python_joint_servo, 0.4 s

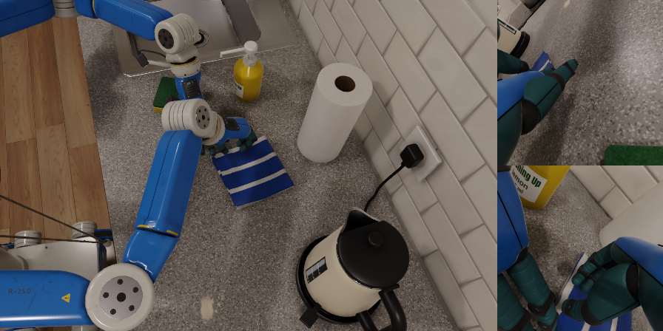R joints 69 26 -59 86 -137 77 -124, 635 54 31, -2 -1 -100, 97 24 -2, 24, tips 16 33 124, 21 72 125, 4 72 125. L joints 49 56 -44 99 91 -69 -33, 554 153 13, -2 7 -100, -24 97 7, 29, tips 56 -104 74, 27 -144 97, 4 -153 102. Torso joints 598. Base. Camera 528 -405 829, 15 45 -88, 98 -20 7
right.servo_j([1.206, 0.449, -1.031, 1.506, -2.398, 1.349, -2.170])
right.gripper.move(0.024)
right.move_thumb(0.016, 0.033, 0.124)
right.move_index(0.021, 0.072, 0.125)
right.move_middle(0.004, 0.072, 0.125)
left.servo_j([0.858, 0.986, -0.766, 1.725, 1.590, -1.213, -0.579])
left.gripper.move(0.029)
left.move_thumb(0.056, -0.104, 0.074)
left.move_index(0.027, -0.144, 0.097)
left.move_middle(0.004, -0.153, 0.102)
torso.move(0.598)
base.move(0.000, 0.000, 0.000)

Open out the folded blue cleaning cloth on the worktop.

right.servo_j([1.206, 0.450, -1.030, 1.507, -2.397, 1.350, -2.170])
right.gripper.move(0.035)
right.move_thumb(0.015, 0.021, 0.124)
right.move_middle(0.005, 0.072, 0.125)
left.gripper.move(0.030)
left.move_index(0.027, -0.143, 0.097)
left.move_middle(0.004, -0.154, 0.101)
